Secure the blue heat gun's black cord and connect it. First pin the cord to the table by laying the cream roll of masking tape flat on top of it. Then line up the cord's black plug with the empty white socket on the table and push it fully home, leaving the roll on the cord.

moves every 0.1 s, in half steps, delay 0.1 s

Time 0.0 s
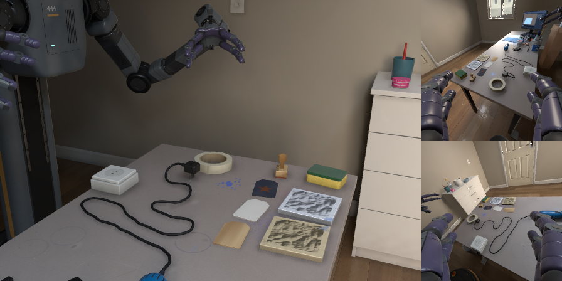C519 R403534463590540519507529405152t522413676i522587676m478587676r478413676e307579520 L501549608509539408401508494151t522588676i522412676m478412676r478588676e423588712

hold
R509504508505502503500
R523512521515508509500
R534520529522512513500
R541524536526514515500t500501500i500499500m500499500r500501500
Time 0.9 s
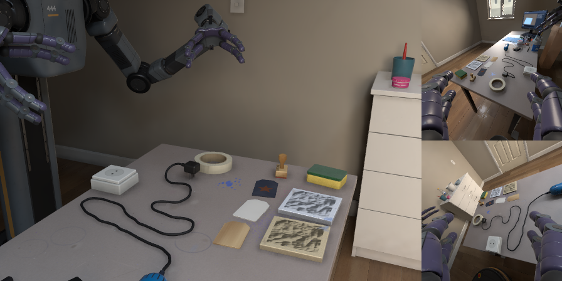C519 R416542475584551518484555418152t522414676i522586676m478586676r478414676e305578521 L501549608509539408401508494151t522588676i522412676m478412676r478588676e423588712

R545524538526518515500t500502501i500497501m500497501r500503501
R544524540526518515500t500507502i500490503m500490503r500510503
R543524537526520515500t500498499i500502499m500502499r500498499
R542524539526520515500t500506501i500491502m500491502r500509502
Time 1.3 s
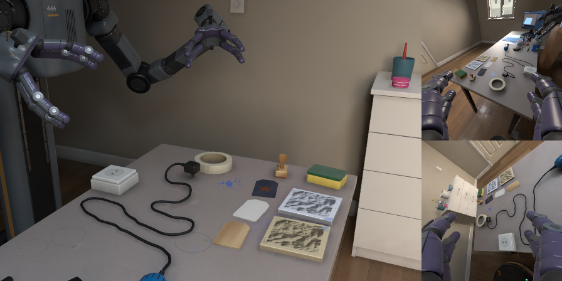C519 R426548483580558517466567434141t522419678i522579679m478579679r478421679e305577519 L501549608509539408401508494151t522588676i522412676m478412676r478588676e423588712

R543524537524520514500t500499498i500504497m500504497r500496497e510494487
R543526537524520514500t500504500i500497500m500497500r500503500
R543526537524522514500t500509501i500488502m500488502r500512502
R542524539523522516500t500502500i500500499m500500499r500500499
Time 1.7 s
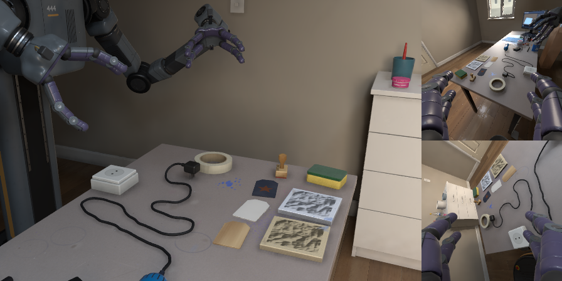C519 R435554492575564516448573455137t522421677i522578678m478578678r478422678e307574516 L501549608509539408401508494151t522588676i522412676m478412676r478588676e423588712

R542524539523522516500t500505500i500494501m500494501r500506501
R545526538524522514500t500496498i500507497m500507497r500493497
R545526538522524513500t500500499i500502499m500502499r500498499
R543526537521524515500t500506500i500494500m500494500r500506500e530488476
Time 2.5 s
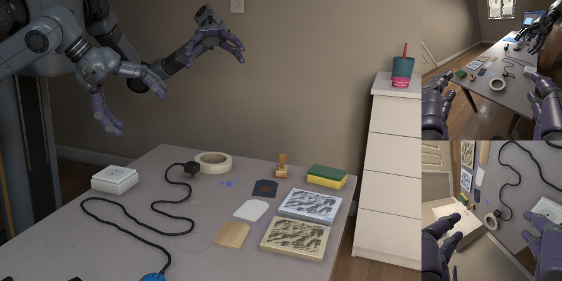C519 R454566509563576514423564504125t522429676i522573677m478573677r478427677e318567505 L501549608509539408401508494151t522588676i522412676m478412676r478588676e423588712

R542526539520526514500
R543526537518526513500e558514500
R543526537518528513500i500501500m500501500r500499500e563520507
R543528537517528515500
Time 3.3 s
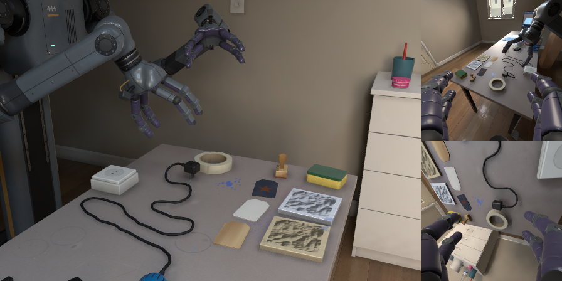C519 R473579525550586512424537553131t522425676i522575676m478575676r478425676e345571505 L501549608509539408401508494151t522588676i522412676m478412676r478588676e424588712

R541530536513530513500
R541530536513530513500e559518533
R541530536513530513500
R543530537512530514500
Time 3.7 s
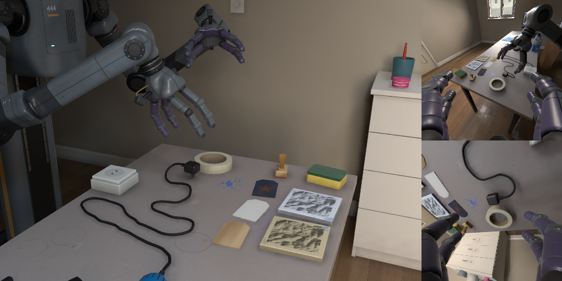C519 R482586534544589511435522573131t522425676i522575676m478575676r478425676e358575511 L501549608509539408401508494151t522588676i522412676m478412676r478588676e423588712

R541532536511532513500
R541532536511532513500
R540532535511532513500
R540534535509532512500e547494523
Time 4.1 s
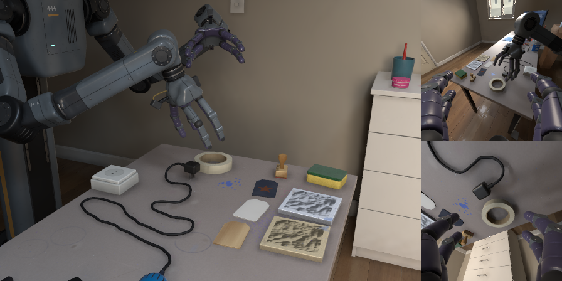C519 R492594542536593510454508588131t522425676i522575676m478575676r478425676e371577519 L501549608509539408401508494151t522588676i522412676m478412676r478588676e423588712

R535530530507528511500e538488514
R528524524505522508500e530486508
R517516515502514504500e517490503
R506506506502506501500e505496499
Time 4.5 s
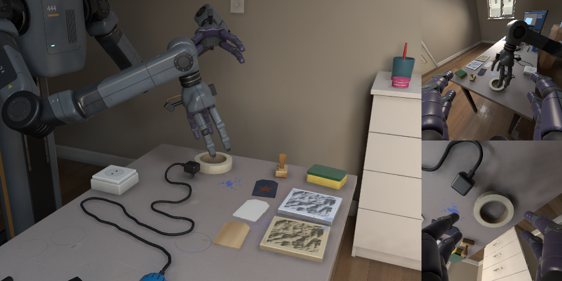C519 R499600548530595508472501596131t522425676i522575676m478575676r478425676e380574523 L501549608509539408401508494151t522588676i522412676m478412676r478588676e423588712

hold
hold
hold
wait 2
R502516501t500504500i500496500m500496500r500504500
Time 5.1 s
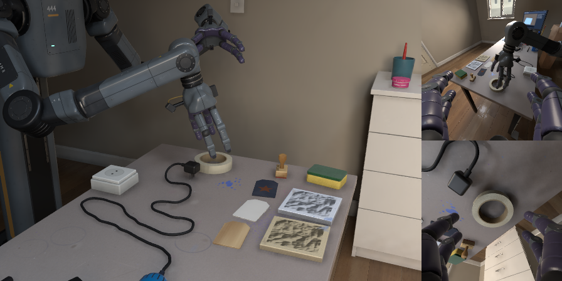C519 R499601548530595508473500596131t522425676i522575676m478575676r478425676e381574523 L501549608509539408401508494151t522588676i522412676m478412676r478588676e424588712

R502534504i500495501m500495501r500505501
R501548505i500497500m500497500r500503500
R504552505t500503500i500496500m500496500r500504500
R502546504
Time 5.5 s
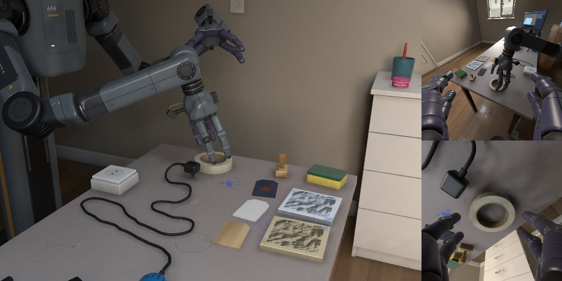C519 R499607549530595508473500596123t522429676i522571676m478571676r478429676e380575524 L501549608509539408401508494151t522588676i522412676m478412676r478588676e424588712

R502532504t500502500
R501516503501500498500i500497500m500497500r500503500
Rt500506501i500489501m500489501r500511501
Rt500501500i500497500m500497500r500503500
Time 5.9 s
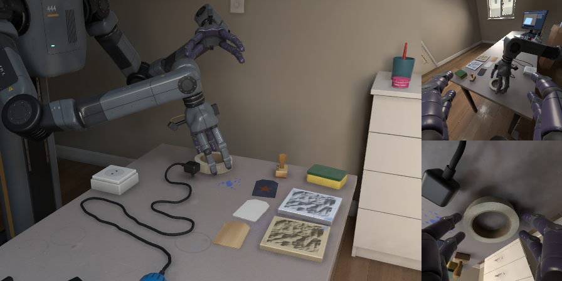C519 R500615550530595508473500596118t522431676i522568676m478568676r478432676e379577525 L501549608509539408401508494151t522588676i522412676m478412676r478588676e424588712

R500500500t500506501i500492501m500492501r500508501
Rt500502499i500497499m500497499r500503499
hold
Rt500503499i500497499m500497499r500503499
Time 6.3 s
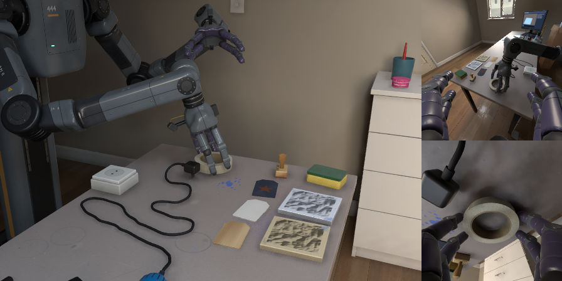C519 R500615550530595509473500596105t522436677i522561677m478560677r478440677e378577525 L501549608509539408401508494151t522588676i522412676m478412676r478588676e424588712

Rt500505500i500501500m500495500r500499500
Rt500505500m500495500
Rt500501500m500499500
Rt500505500i500491500m500493500r500509500
Rt500510501i500483500m500485500r500517500
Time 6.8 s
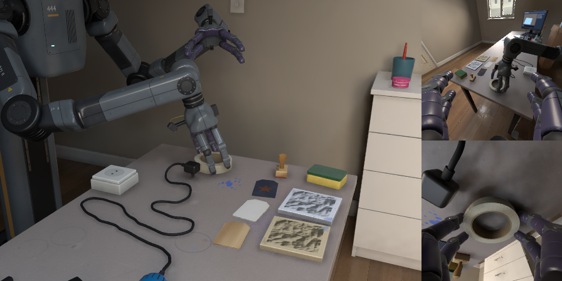C519 R500615550530595508473500596100t522440676i522559676m478557676r478441676e378577525 L501549608509539408401508494151t522588676i522412676m478412676r478588676e423588712

Rt500515500i500478499m500478499r500522499
R500498500
R500490500
R500478500
R500464500
R498454499
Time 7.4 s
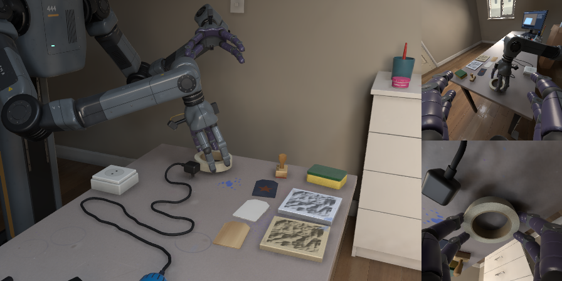C519 R500613550530595509473500596098t522441676i522557676m478555676r478442676e379577524 L501549608509539408401508494151t522588676i522412676m478412676r478588676e424588712

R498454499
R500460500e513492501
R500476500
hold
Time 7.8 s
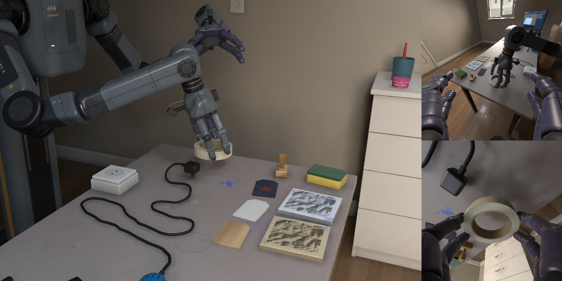C519 R500603549530595508473500596098t522441676i522557676m478555676r478442676e381574523 L501549608509539408401508494151t522588676i522412676m478412676r478588676e424588712

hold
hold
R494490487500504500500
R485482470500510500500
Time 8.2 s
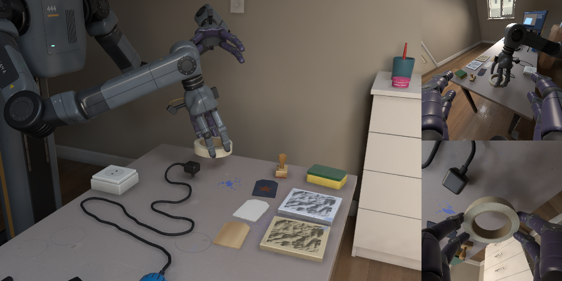C519 R500602549530595508473500596098t522441676i522557676m478555676r478442676e381574524 L501549608509539408401508494151t522588676i522412676m478412676r478588676e424588712

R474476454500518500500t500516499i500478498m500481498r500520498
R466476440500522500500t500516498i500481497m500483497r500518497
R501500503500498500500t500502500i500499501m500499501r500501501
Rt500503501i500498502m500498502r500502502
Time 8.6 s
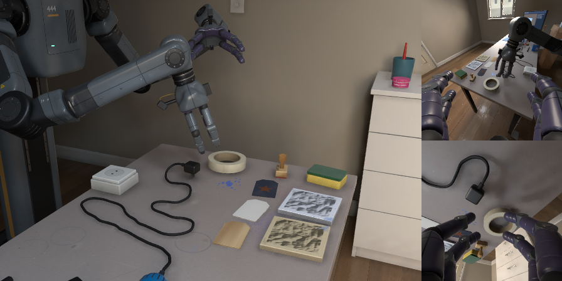C519 R495597539532595505485500599049t522462675i522530674m478529674r478469674e376574519 L501549608509539408401508494151t522588676i522412676m478412676r478588676e424588712

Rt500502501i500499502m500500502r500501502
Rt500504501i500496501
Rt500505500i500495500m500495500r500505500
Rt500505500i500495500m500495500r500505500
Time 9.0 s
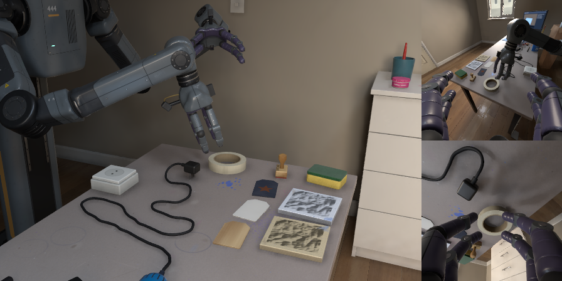C519 R497599544531595506480500598047t522464676i522530676m478529676r478470676e379574520 L501549608509539408401508494151t522588676i522412676m478412676r478588676e424588712

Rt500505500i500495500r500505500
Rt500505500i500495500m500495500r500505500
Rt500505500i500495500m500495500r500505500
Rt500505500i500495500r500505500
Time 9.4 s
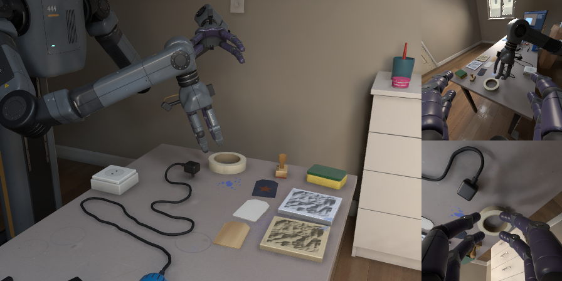C519 R497599544531595506480500598035t522470676i522524676m478524676r478476676e379574520 L501549608509539408401508494151t522588676i522412676m478412676r478588676e424588712

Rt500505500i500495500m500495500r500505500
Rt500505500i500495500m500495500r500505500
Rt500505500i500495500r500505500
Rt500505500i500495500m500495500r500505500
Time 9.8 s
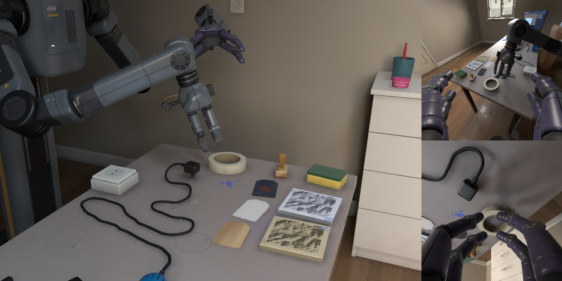C519 R497599544531595506480500598023t522476676i522519676m478518676r478482676e379574520 L501549608509539408401508494151t522588676i522412676m478412676r478588676e424588712

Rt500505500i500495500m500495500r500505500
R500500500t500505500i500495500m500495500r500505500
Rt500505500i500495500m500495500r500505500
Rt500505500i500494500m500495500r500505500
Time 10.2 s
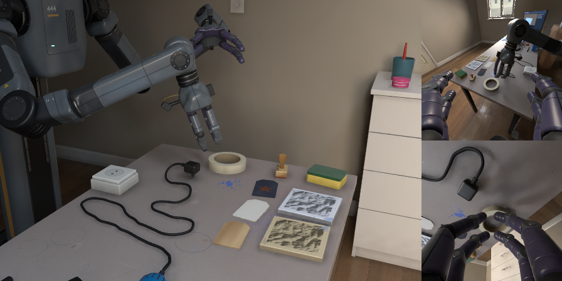C519 R497599544531595506480500598012t522482676i522513676m478513676r478487676e379574520 L501549608509539408401508494151t522588676i522412676m478412676r478588676e424588712

Rt500505500i500494500m500495500r500505500
Rt500505500i500495500m500495500r500505500
R502500501500502500500t500497500i500508500m500508500r500492500
R513502505500504500500t500487500i500518500m500517500r500483500
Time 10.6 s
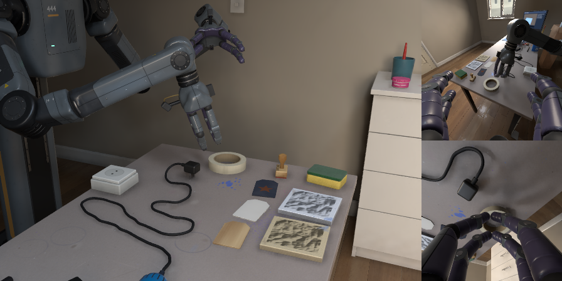C519 R497599544531595506480500598000t522488676i522507676m478508676r478491677e379574520 L501549608509539408401508494151t522588676i522412676m478412676r478588676e424588712

R526504511499506502500t500478500i500526500m500525500r500475500
R531504514501506503500t500476500i500529500m500528500r500472500
R532504512501506503500t500473500i500529500m500529500r500472500e530484508
R532506512499506502500t500473500i500529500m500529500r500472500e528478500
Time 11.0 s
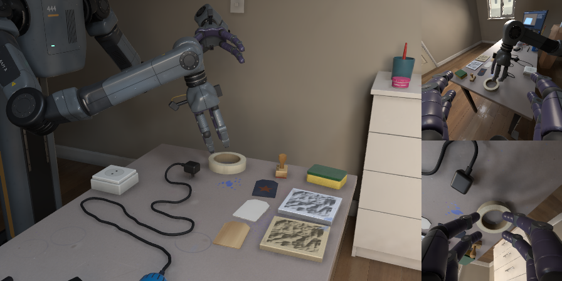C519 R502600546529595505484499599052t522464676i522535676m478535676r478465677e383572523 L501549608509539408401508494151t522588676i522412676m478412676r478588676e424588712

R531504511499506502500t500472500i500528500m500528500r500472500e527480505
R528504512500506500500t500478499i500527499m500527499r500473499
R524504510500506500500t500484500m500518499
R513502505t500489500
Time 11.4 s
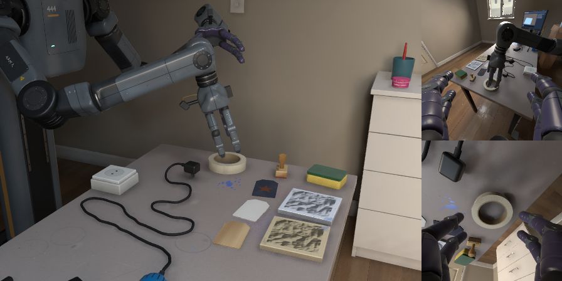C519 R509601549528596504489500599117t522432676i522568677m478568677r478432677e390568525 L501549608509539408401508494151t522588676i522412676m478412676r478588676e424588712

hold
R498500499
Rt500501500
R500500500
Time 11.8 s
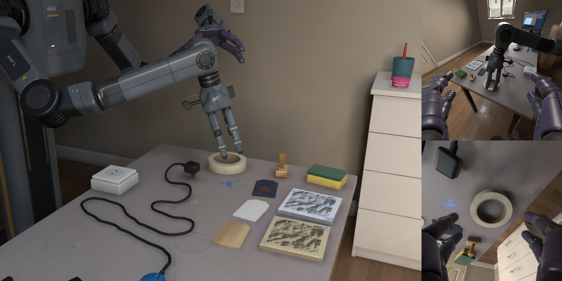C519 R510601549528596503490500599132t522424676i522574676m478574676r478426676e391568526 L501549608509539408401508494151t522588676i522412676m478412676r478588676e424588712

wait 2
R500502500t500501500i500499500m500499500r500501500
R500516500t500502500i500497501m500497501r500503501
R498532499t500506501i500491502m500491502r500509502
R498546499t500505500i500495500m500495500r500505500
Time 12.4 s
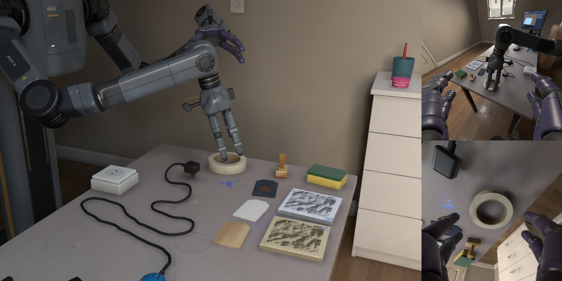C519 R510604549528596503490500599127t522426676i522573676m478573676r478427676e391568526 L501549608509539408401508494151t522588676i522412676m478412676r478588676e424588712

R500552500
R500546500i500499499m500500499r500500499
R500532500t500501499
R498518499t500498500i500498500m500499500r500502500
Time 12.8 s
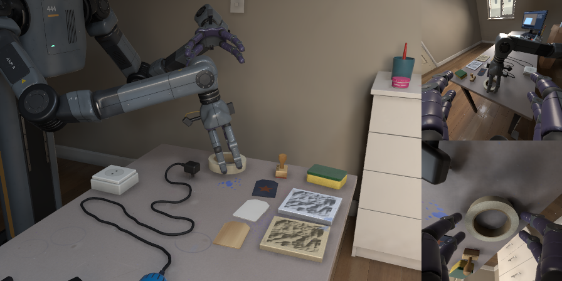C519 R510614549528596503490500599118t522431676i522568676m478568676r478432676e389571527 L501549608509539408401508494151t522588676i522412676m478412676r478588676e424589712

Rt500504501i500491501m500491501r500509501
Rt500501500i500501500m500500499r500500499
R500500500t500505500i500496500m500498500r500502500
Rt500504499i500496499m500497499r500503499
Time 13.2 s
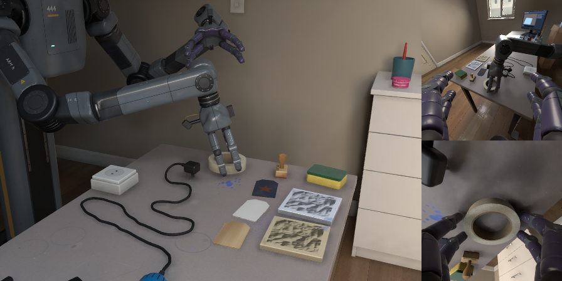C519 R510615549528596503490499599113t522433676i522565676m478564676r478436676e389571527 L501549608509539408401508494151t522588676i522412676m478412676r478588676e424588712

R500500500498500499500t500504500i500496500r500505500
R500490500t500504500i500495500r500505500
R500478500t500504500i500494500m500495500r500506500
R500464500m500494500
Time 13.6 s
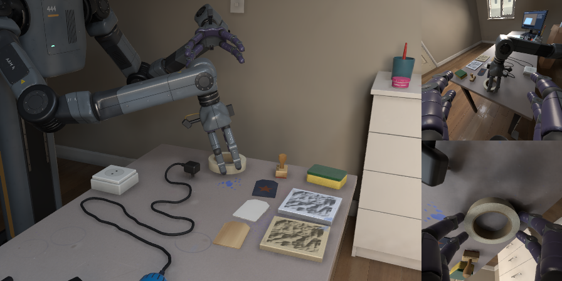C519 R510614549529596503490500599104t522438676i522561676m478561676r478440676e388571527 L501549608509539408401508494151t522588676i522412676m478412676r478588676e424589712

R500456500t500503500i500495500r500505500
R500454500t500503500i500501500m500495500r500505500
R500460500t500503500m500494500r500505500
R500478500t500504500r500505500
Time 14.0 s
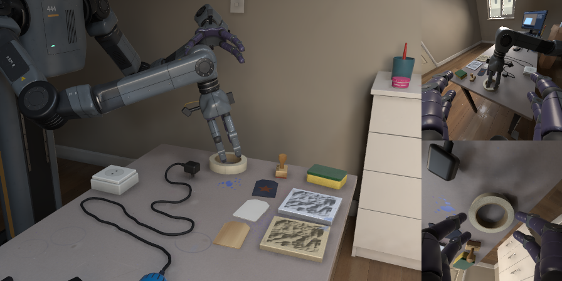C519 R510605549529596503490500599097t522442676i522557676m478555676r478446676e390569525 L501549608509539408401508494151t522588676i522412676m478412676r478588676e424589712

Rt500504500m500495500r500505500
Rt500504500m500495500r500505500
Rt500504500m500495500r500505500
Rt500505500m500495500r500505500
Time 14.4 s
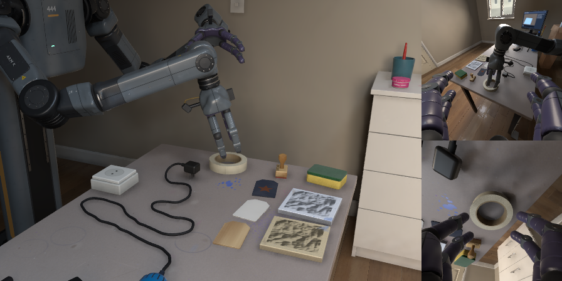C519 R510603549529596503490500599094t522446676i522559676m478549676r478452676e391568525 L501549608509539408401508494151t522588676i522412676m478412676r478588676e424589712

Rt500505500m500495500r500505500
Rt500505500m500495500r500505500
Rt500505500m500495500r500505500
Rt500505500m500495500r500505500
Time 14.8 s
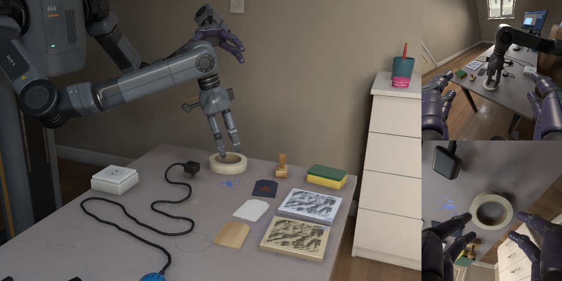C519 R510603549529596503490500599088t522452676i522559676m478543676r478457676e391568525 L501549608509539408401508494151t522588676i522412676m478412676r478588676e424589712

Rt500505500m500495500r500505500
Rt500505500m500495500r500505500
Rt500505500m500495500r500505500
Rt500505500m500495500r500505500
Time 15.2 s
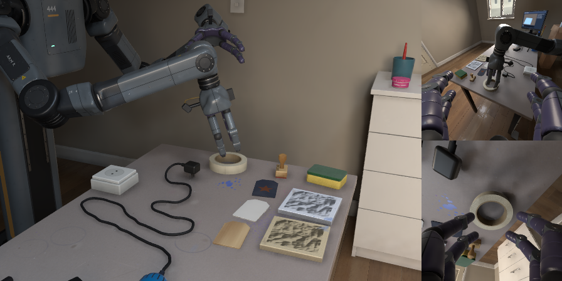C519 R510603549529596503490500599082t522458676i522559676m478538676r478463676e391568525 L501549608509539408401508494151t522588676i522412676m478412676r478588676e424589712

R500498500t500505500m500495500r500505500
Rt500505500m500495500r500505500
Rt500505500m500495500r500505500
Rt500505500m500495500r500505500
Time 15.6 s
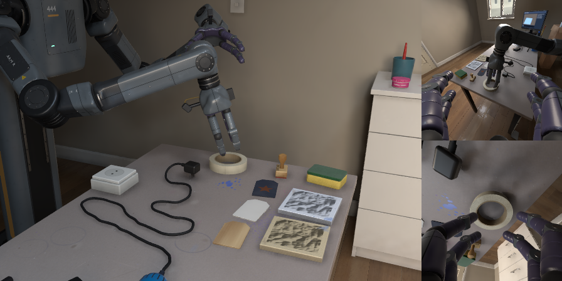C519 R510603549529596503490500599076t522464676i522559676m478532676r478468676e391568525 L501549608509539408401508494151t522588676i522412676m478412676r478588676e424588712

Rt500505500m500495500r500505500
Rt500505500m500495500r500505500
Rt500505500m500495500r500505500
Rt500505500m500495500r500505500
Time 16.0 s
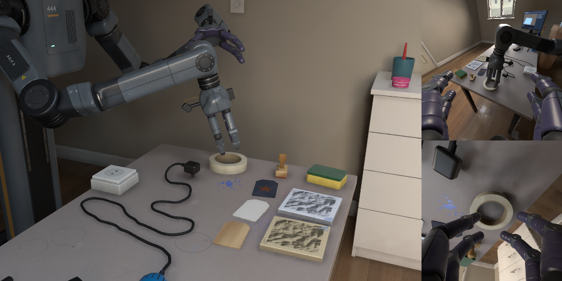C519 R510603549529596503490500599070t522471676i522559676m478526676r478474676e391568525 L501549608509539408401508494151t522588676i522412676m478412676r478588676e424589712

Rt500505500m500495500r500505500
Rt500505500m500495500r500505500
Rt500505500m500495500r500505500
Rt500505500m500495500r500505500
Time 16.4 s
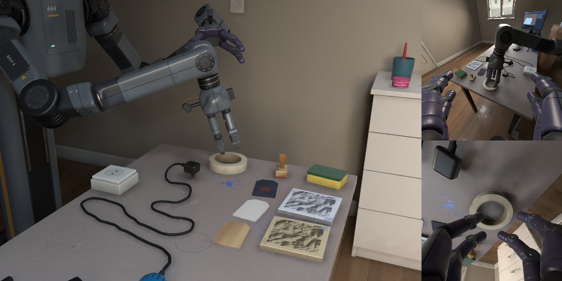C519 R510603549529596503490500599063t522477676i522559676m478521676r478480676e391568525 L501549608509539408401508494151t522588676i522412676m478412676r478588676e424589712

Rt500505500m500495500r500505500
Rt500505500m500495500r500505500
Rt500505500m500495500r500505500
Rt500505500m500495500r500505500
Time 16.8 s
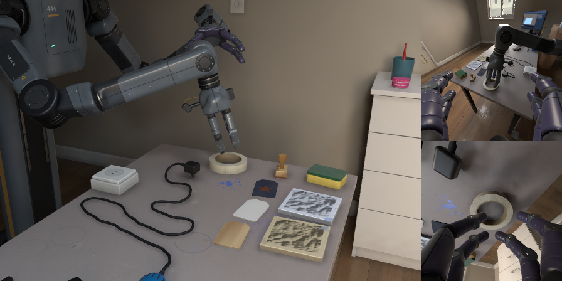C519 R510603549529596503490500599058t522482676i522559676m478516676r478485676e391568525 L501549608509539408401508494151t522588676i522412676m478412676r478588676e424589712

Rt500505500m500495500r500505500
Rt500505500m500495500r500505500
Rt500505500m500495500r500505500
Rt500505500m500496500r500504500
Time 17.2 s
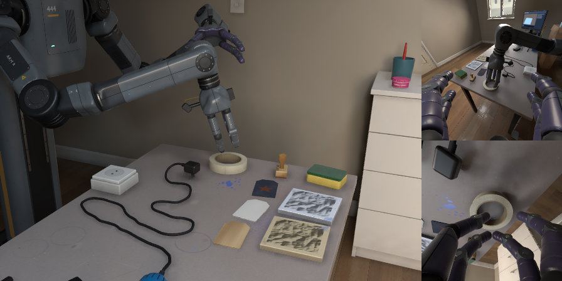C519 R510603549529596503490500599051t522489676i522559676m478509676r478491676e391568525 L501549608509539408401508494151t522588676i522412676m478412676r478588676e424589712

Rt500500499i500498500m500499499r500502499
Rt500505498i500489500m500491496r500509496
Rt500502500i500496500m500497499r500503499
Ri500494500m500497500r500502500
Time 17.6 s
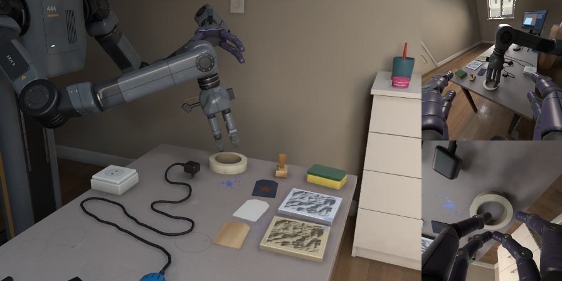C519 R510603549529596503490500599042t522493675i522554676m478508676r478493676e391568525 L501549608509539408401508494151t522588676i522412676m478412676r478588676e424589712

Ri500495500
hold
Ri500495500
Ri500495500
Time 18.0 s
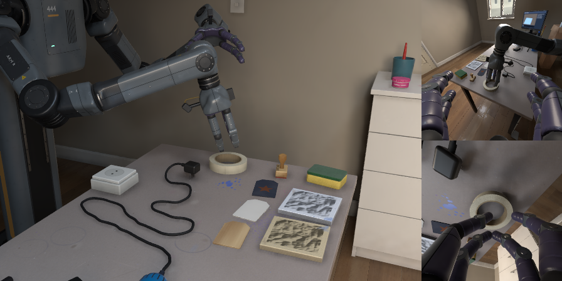C519 R510603549529596503490500599036t522494676i522549676m478508677r478492677e391568525 L501549608509539408401508494151t522588676i522412676m478412676r478588676e424589712

Ri500495500
Ri500495500
Ri500495500
Ri500495500
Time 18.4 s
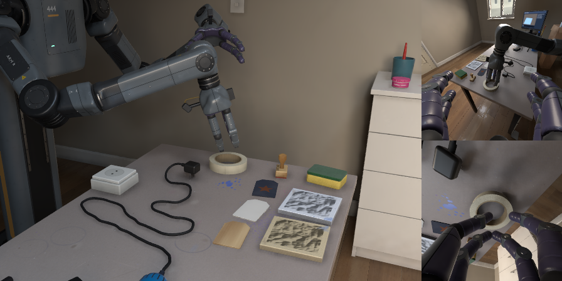C519 R510603549529596503490500599030t522494676i522543676m478508677r478492677e391568525 L501549608509539408401508494151t522588676i522412676m478412676r478588676e424589712

Rt500486500i500477500m500512499r500488499
Rt500481500i500487500m500520499r500480499
Rt500475500i500499500m500528499r500472499
Rt500473500i500517500m500529500r500471500
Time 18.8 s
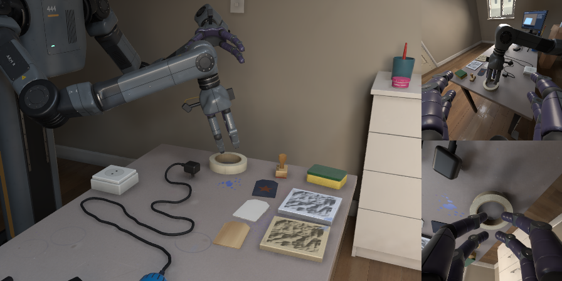C519 R510603549529596503490500599029t522480676i522528676m478520676r478480676e391568525 L501549608509539408401508494151t522588676i522412676m478412676r478588676e424589712

Rt500471500i500525500m500529500r500471500
Rt500470500i500528500m500529500r500471500
Rt500471500i500528500m500529500r500471500
hold
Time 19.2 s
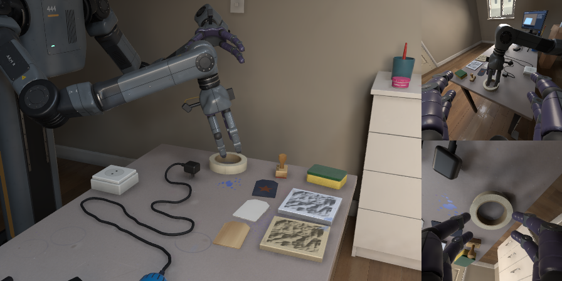C519 R510603549529596503490500599092t522444676i522555677m478555676r478445676e391568525 L501549608509539408401508494151t522588676i522412676m478412676r478588676e424589712

hold
hold
hold
hold
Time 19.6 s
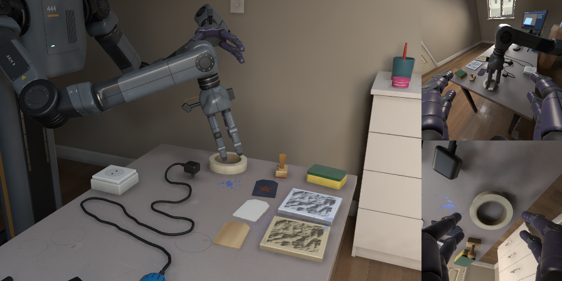C519 R510603549529596503490500599121t522430676i522570676m478570676r478430676e391568525 L501549608509539408401508494151t522588676i522412676m478412676r478588676e424589712

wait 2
R500506500
R500522500e498510508
R500536500499500502500e496514511
R500544500
